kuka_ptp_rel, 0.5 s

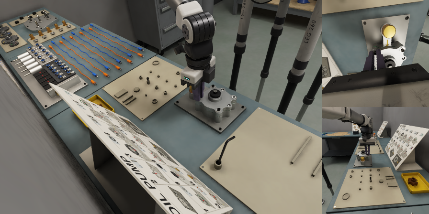R joints 43 105 -95 124 -80 77 151, 617 131 67, 0 0 -100, -95 -33 0, 8. Torso joints 581. Base. Camera 923 521 527, -28 -65 -71, -85 51 -13

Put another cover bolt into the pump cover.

PTP_REL {A1 -0.05, A2 0.01, A3 -0.02, A4 -0.16, A5 0.13, A6 0.14, A7 -0.26}
GRIP(23.4)
